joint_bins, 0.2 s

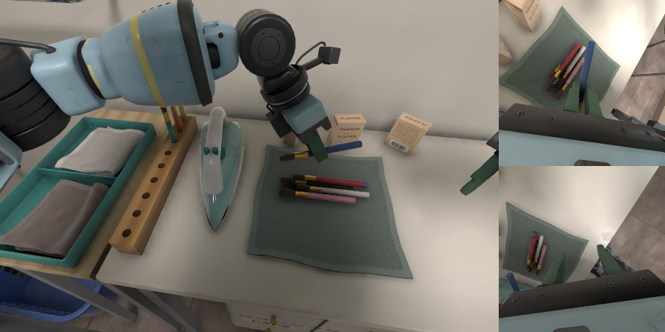R joints 138 62 -93 121 -75 97 -69, 420 -285 1011, 0 0 -100, -79 -62 0, 56. L joints 121 17 -85 88 103 -67 6, 520 -62 976, -1 -51 -86, -90 -38 24, 11. Torso joints 383. Base. Head 9 49. Camera 201 12 1282, 65 10 -75, 15 -99 0

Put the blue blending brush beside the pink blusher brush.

128 128 128 128 128 128 128 130 127 123 126 124 125 128 116 16 128 128 128 128 128 128
